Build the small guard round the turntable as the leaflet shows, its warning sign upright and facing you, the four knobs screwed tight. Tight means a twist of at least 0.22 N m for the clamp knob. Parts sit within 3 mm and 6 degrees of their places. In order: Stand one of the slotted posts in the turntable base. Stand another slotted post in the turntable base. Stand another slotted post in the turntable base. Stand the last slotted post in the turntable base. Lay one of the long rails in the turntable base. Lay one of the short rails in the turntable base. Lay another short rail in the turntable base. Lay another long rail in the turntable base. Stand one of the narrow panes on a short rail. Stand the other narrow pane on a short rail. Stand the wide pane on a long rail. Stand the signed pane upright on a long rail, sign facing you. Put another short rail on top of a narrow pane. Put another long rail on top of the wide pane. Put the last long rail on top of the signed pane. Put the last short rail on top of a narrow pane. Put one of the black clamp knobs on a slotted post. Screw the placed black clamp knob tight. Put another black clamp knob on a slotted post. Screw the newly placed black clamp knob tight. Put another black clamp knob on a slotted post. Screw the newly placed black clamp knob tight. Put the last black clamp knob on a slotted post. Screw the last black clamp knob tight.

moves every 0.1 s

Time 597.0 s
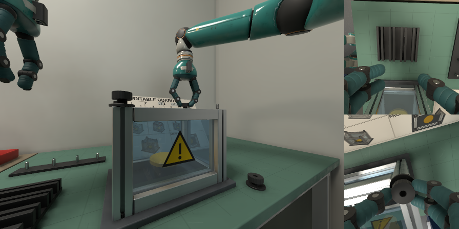C501 R515490355500600500599500517023t500480645i512521646m488519646e575443312 L436485297500600500458500591043t500531645i512470646m488470646e388436241 E483500

R500500500500543500500
R500501500500543500500
R500501500500544500500
R500500501500544500500
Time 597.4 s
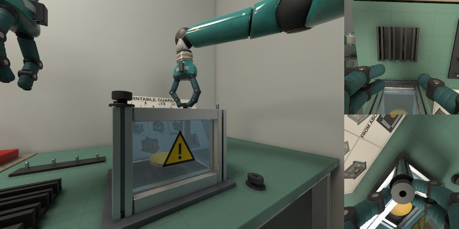C501 R515490355499600500588501453023t500480646i512521646m488518646e574442311 L436485297500600500458500591043t500531645i512470646m488470646e388436241 E483500

R500500501499543500500
R501501500499543500500
R501501500500543499500
R501501500500543499500
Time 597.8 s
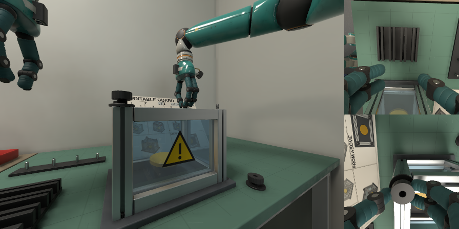C501 R515490356500600500542500409023t500480646i512521645m488518646e574441311 L436485297500600500458500591043t500531645i512470646m488470646e388436241 E483500

R501500500500544500500i500491497
R501500500500544500500
R501501500499543500500
R502501500499543500500
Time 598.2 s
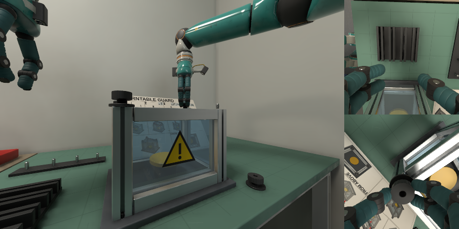C501 R515490356500600500478500402023t500480646i512521645m488518646e574439310 L436485297500600500458500591043t500531645i512470646m488470646e388436241 E483500

R502500500500544499500
R502500499500544499500
R502501499500543500500
R502501499500543500500
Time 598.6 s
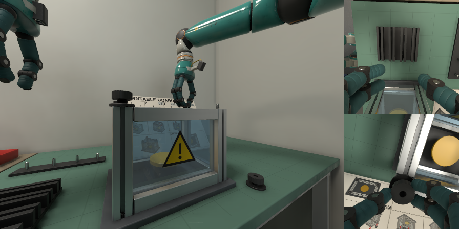C501 R515490356500600500423500436023t500480646i512521645m488519646e574438309 L436485297500600500458500591043t500531645i512470646m488470646e388436241 E483500

R502500499499543500500
R502500499499543500500
R501501499500543500500
R501501498500540500500
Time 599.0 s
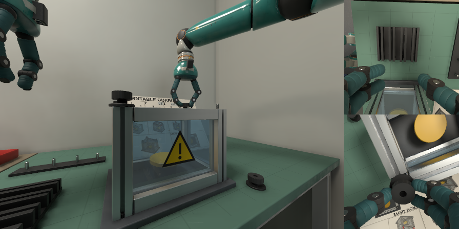C501 R515490356500600500400500496023t500480646i512521646m488519646e573436309 L436485297500600500458500591043t500531645i512470646m488470646e388436241 E483500

R501500498500532500500
R501500499500521500500
hold
R501501499499502500500
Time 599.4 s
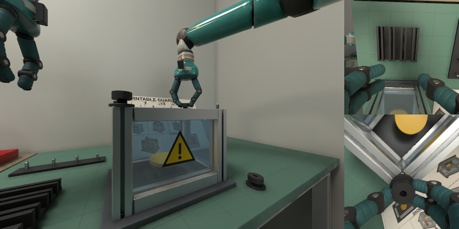C501 R516490356500600500404500529023t500480645i512521646m488519646e574435308 L436485297500600500458500591043t500531645i512470646m488470646e388436241 E483500

hold
R500500499
R500500500500500500500
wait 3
Rt500508497i500494498m500494498
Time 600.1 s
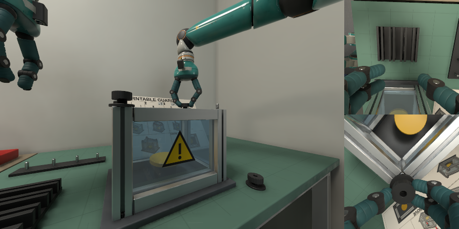C501 R516490356500600499404500529025t500479646i512522646m488520647e573435308 L436485297500600500458500591043t500531645i512470646m488470646e388436241 E483500

Rt500502500i500498500m500498500
Rt500499500i500501500m500501500
Rt500498500i500502500m500502500
Rt500497500i500503500m500503500
Rt500493500i500505500m500506500
Ri500506500m500506500
Ri500503501m500504500
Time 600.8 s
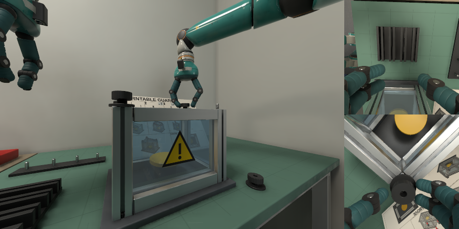C501 R516490356500600499404500529037t500473646i512528646m488526647e573435308 L436485297500600500458500591043t500531645i512470646m488470646e388436241 E483500

Ri500500501
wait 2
R499500499
R498501498500496500500
R498501499500486500500
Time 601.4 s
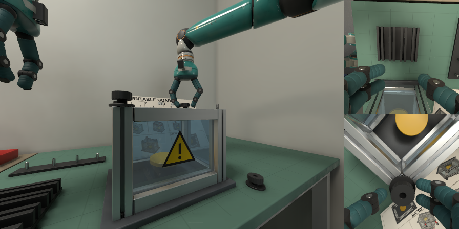C501 R515490355500600499403500524038t500472646i512527647m488527647e573435308 L436485297500600500458500591043t500531645i512470646m488470646e388436241 E483500

R500500500500475500500
R500500500500462500500
R500500500500452500500
R500501500500448500500
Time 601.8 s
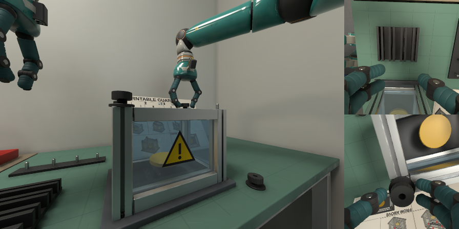C501 R515490355500600499403500474038t500472646i512527647m488527647e574438309 L436485297500600500458500591043t500531645i512470646m488470646e388436241 E483500

R500500500501447500500
R500500499500447500500
R500499499500448500500e501503501
R500500500500448500500e500502501
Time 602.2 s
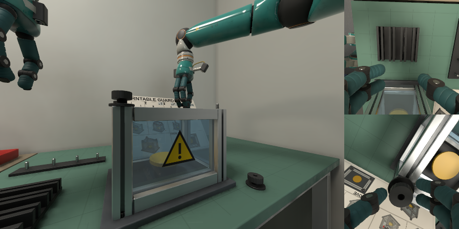C501 R515490355500600500460500409038t500472646i512527647m488527647e574440310 L436485297500600500458500591043t500531645i512470646m488470646e388436241 E483500

R500500500500448500500
R500500501500448501500
R500501500500447500500
R500500500500447500500
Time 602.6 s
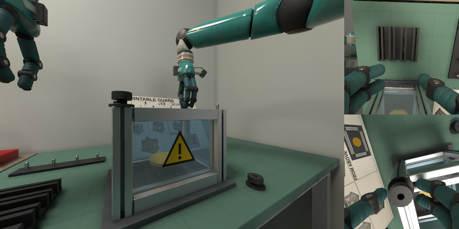C501 R515490355500600500537500407038t500472646i512527647m488527647e575443311 L436485297500600500458500591043t500531645i512470646m488470646e388436241 E483500

R499500500500448500500
R500501500500448500500
R500500500500447500500e501502500
R500500500500447500500
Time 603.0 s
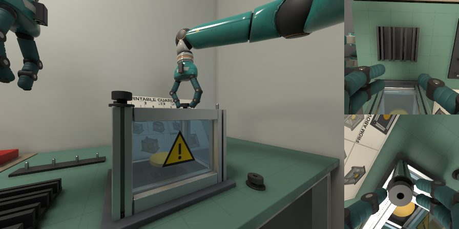C501 R515490355500600500592500461038t500472646i512527647m488527647e575445312 L436485297500600500458500591043t500531645i512470646m488470646e388436241 E483500

R500499500500448501500
R500501500500448500500
R500500500500448500500
R500500500500448500500
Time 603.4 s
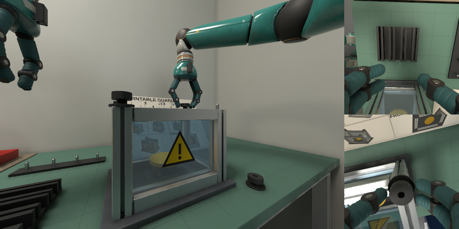C501 R515490355500600500593500538038t500472646i512527647m488527647e575447313 L436485297500600500458500591043t500531645i512470646m488470646e388436241 E483500

R500500500500448500500
R500501500500447500500e500501501
R500501500500447501500
R500499500500448501500
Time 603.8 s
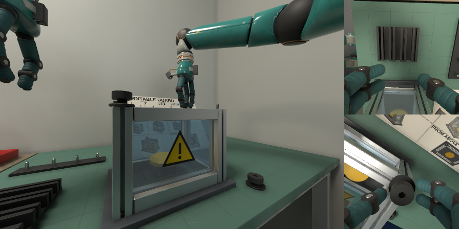C501 R515490355499600499538501593038t500472646i512527647m488527647e575448314 L436485297500600500458500591043t500531645i512470646m488470646e388436241 E483500

R500500500500448500500
R500500500500447500500
R500500500500451500500
R500500500500461500500
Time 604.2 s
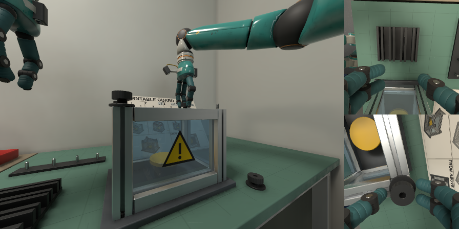C501 R515490355500600499465501594038t500472646i512527647m488527647e575450314 L436485297500600500458500591043t500531645i512470646m488470646e388436241 E483500

R500500500500473500500
R500500500500486500500
hold
hold
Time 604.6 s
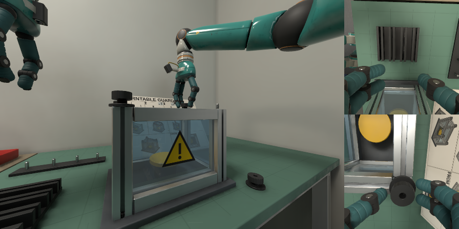C501 R515490355500600499448501586038t500472646i512527647m488527647e575451314 L436485297500600500458500591043t500531645i512470646m488470646e388436241 E483500

Rt500502500i500498500m500498500
Rt500506500i500494500m500495500
hold
Rt500506500i500494500m500495500
Rt500506500i500494500m500495500
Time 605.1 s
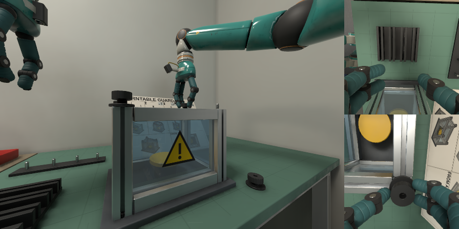C501 R515490355500600499449501586028t500477646i512522647m488522647e575451315 L436485297500600500458500591043t500531645i512470646m488470646e388436241 E483500

Rt500501500i500494500m500495500
Rt500503499i500498499m500499500
R500500500t500507497i500495498m500496498
Rt500512496i500492497m500493498
Rt500513495i500491497m500492497
Ri500491497
Rt500512496
hold
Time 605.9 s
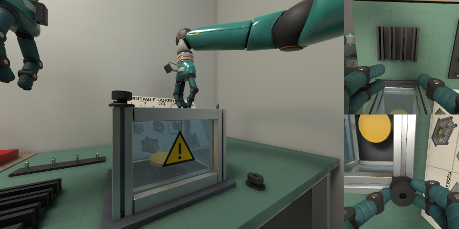C501 R515490355500600499449501586024t500479645i512520647m488520646e575451314 L436485297500600500458500591043t500531645i512470646m488470646e388436241 E483500

R500499500500507500500i500491497
R500500500500517500500e500495499
R500500500500530500500
R500499501500541500500
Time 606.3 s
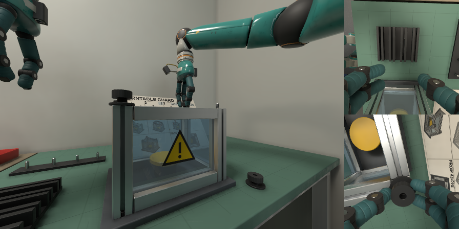C501 R515490355500600499480501598024t500479645i512520647m488520646e575449314 L436484297500600500458500591043t500531645i512470646m488470646e388436241 E483500

R500499501500546500500
R500499500500548500500
R500499500500549500500
R501499501500548499500
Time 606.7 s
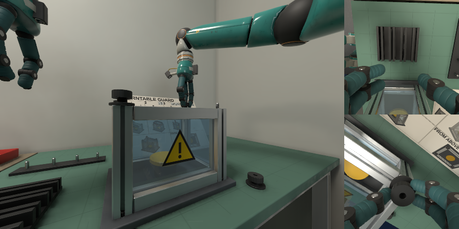C501 R515490355499600499550501587024t500479646i512520647m488520646e575449314 L436484297500600500458500591043t500531645i512470646m488470646e388436241 E483500

R501499501500548499500e500493498
R501500500500548500500
R501500500500549500500
R502499500500549500500
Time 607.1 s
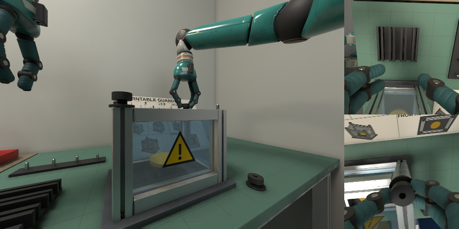C501 R515491355499600500595501532024t500479646i512520647m488520646e575447313 L436485297500600500458501591043t500531645i512470646m488470646e388436241 E483500

R502499500500548500500
R502499500500548500500
R502499499500548499500e500493497
R502499499500548499500e500493497
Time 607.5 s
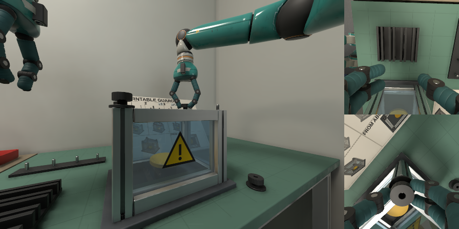C500 R512490355500600500592500461024t500479646i512519647m488519646e572445312 L434484297500600500458500591043t500531645i512470646m488470646e385435240 E483500

R501499499500548500500e500494498
R501499499499548500500e500496498
R501499498499548500500e499494498
R501500498500548500500
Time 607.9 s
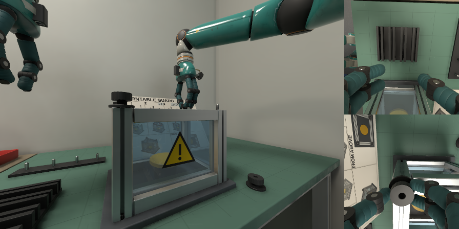C500 R512490355499600500543500410023t500479646i512519646m488519646e572442311 L434485297500600499458501591043t500531645i512470646m488470646e385435240 E483500

R501499498500548499500
R501499498499549500500
R501499498499549500500
R501499498500548500500
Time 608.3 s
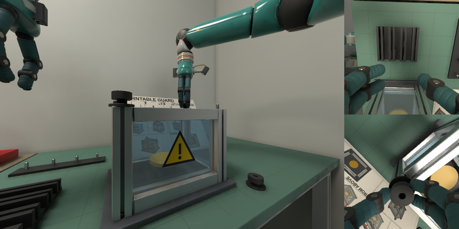C501 R515491355500600500471500404023t500479646i512519646m488519646e575441311 L436485297500600500458500591043t500531645i512470646m488470646e388436241 E483500

R500499499500548499500
R500499499499548500500e498493497
R500499499499548500500e498491496
R500499499500548500500
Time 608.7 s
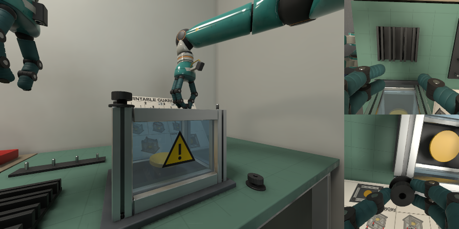C501 R515491356500600500415500447023t500479646i512519647m488519646e574439310 L436485297500600500458500591043t500531645i512470646m488470646e388436241 E483500

R500499499500548500500
R500499499500547500500
R500499499500541500500
R500499499500531500500
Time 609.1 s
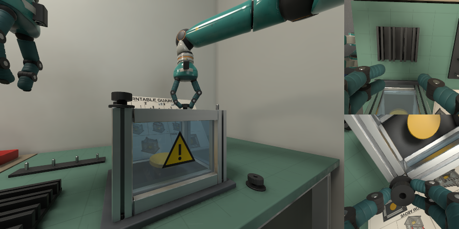C500 R512490355500600500400500509023t500479646i512519647m488520646e571436308 L434484297500600500458501591043t500531645i512470646m488470646e385435240 E483500

R500498499500518500500
R499498500500507500500
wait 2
Rt500508497i500494498m500496499
Rt500502500i500499500m500499500
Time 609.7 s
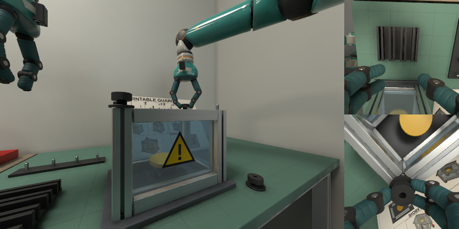C500 R512490355500600500402500520024t500479646i512520647m488520646e570436308 L434484297500600500458500591043t500531645i512470646m488470646e385435240 E483500

Rt500499500i500501500m500501500
R500499499t500498500i500503500m500502500
Rt500497500i500504500m500504500
R500500500t500495500i500506500m500506500
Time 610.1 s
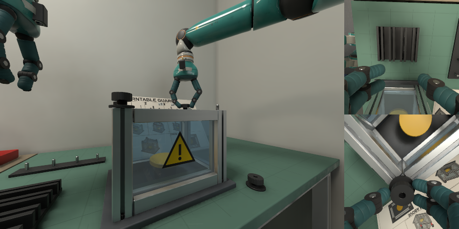C500 R512489355500600500402500520030t500476646i512523647m488523646e571435308 L434484297500600500458500591043t500531645i512470646m488470646e385435240 E483500

Rt500495499m500506500
Rt500497499m500503500
hold
hold
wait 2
